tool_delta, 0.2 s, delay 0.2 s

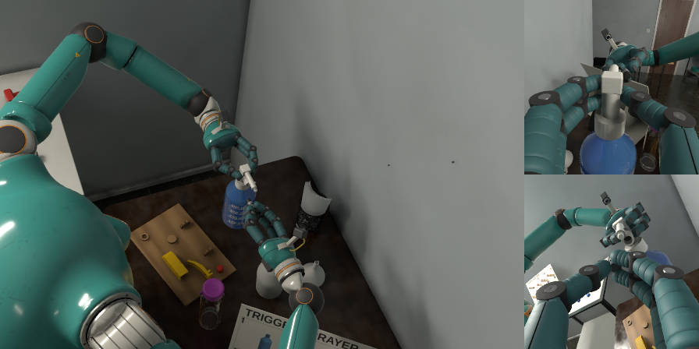R 124 1256 770, -47 0 88, 72 57 39, 0, tips 0 -9 145, 12 7 147, -12 8 146. L 100 1256 873, 47 -4 -88, -88 0 -47, 13, tips 0 15 145, 12 -15 147, -12 -14 146. Base. Camera 2300, 9 82 57, 99 -11 0

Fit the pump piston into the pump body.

R500502503499502500500t500505498i500496498m500496499 L500500500500500500487t500470483i500526488m500523489 B500500500
